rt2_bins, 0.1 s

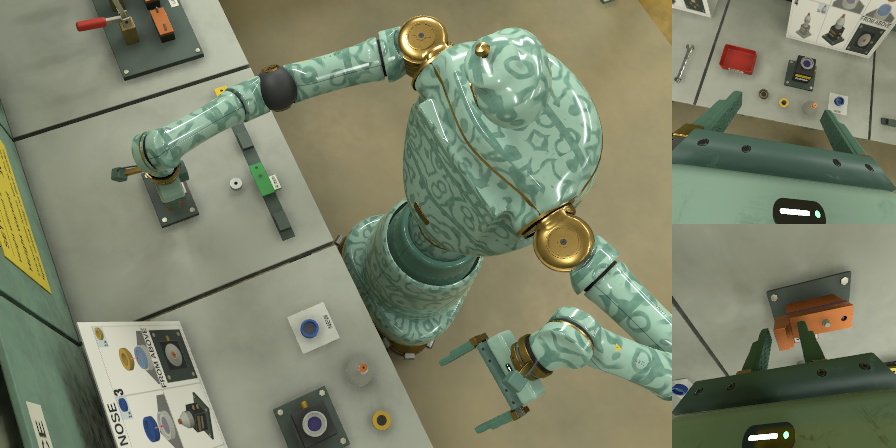R 643 -286 100, 1 0 -100, -9 -100 0, 38. L 383 371 327, 65 -2 -76, -8 -100 -4, 110. Base. Camera 727 308 1376, -27 -27 -93, -86 50 11

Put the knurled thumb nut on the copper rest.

0 126 128 137 128 128 128 168 128 128 128 128 128 128 0 128 128 128
